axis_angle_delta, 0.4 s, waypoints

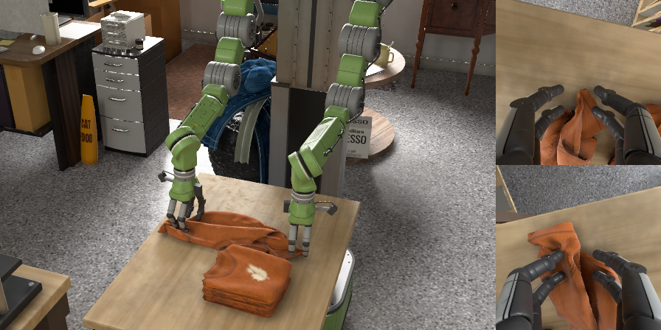R 550 -192 23, 0 0 -100, -98 17 0, 43, tips 19 -30 147, 18 30 147, -18 30 147, -18 -30 147. L 546 142 24, 0 0 -100, 98 17 0, 44, tips 18 30 147, 18 -30 147, -18 -30 147, -18 30 147. Base. Camera 1812 428 1024, -82 -28 -50, -33 94 1

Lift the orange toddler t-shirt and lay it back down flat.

right position: 2.1 2.7 8.8; gripper: 4.4; thumb: 0.0 0.0 0.0; index: 0.0 0.0 0.0; middle: 0.0 0.0 0.0; ring: 0.0 0.0 0.0
left position: 1.0 -4.5 8.9; gripper: 4.4; thumb: 0.0 -0.1 0.0; index: 0.0 0.0 0.0; middle: 0.0 0.0 0.0; ring: 0.0 0.1 0.0
base: 0.0 0.0 0.0
